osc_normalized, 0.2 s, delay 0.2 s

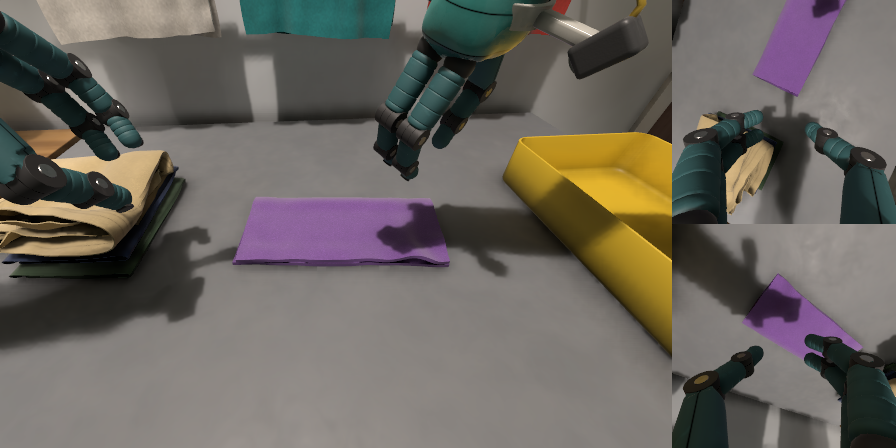R 432 -112 916, 24 10 -97, -57 82 -6, 44, tips 0 -31 146, 12 30 147, -12 30 147. L 395 147 931, 32 -27 -91, -92 -31 -23, 45, tips 0 32 145, 12 -30 147, -12 -30 146. Base. Head -5 42. Camera 191 -7 1040, 74 -6 -67, -9 -100 0

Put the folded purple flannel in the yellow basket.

[0.035, 0.071, -0.057, 0.010, 0.064, -0.162, 0.29, 0.000, 0.000, 0.000, 0.000, 0.000, 0.000, 0.000, 0.000, 0.000, 0.000, 0.000, 0.000, 0.000, 0.000, 0.000, 0.28, 0.000, 0.000, 0.000, 0.000, 0.000, 0.000, 0.000, 0.000, 0.000, 0.000, 0.000, 0.000, 0.000, 0.000]
